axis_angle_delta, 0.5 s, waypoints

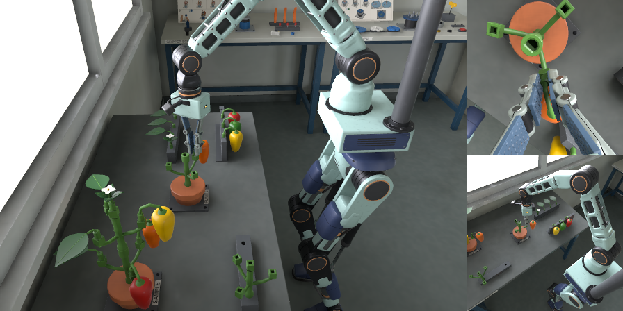R 536 122 168, -1 1 -100, 86 -50 -2, 11. Base. Camera 473 1094 821, -5 -82 -58, -100 6 0

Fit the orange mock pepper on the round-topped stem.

position: 0.0 0.0 -0.3; rotation: -0.75 0.67 -0.01 0.5; gripper: 4.0
base: 0.0 0.0 0.0
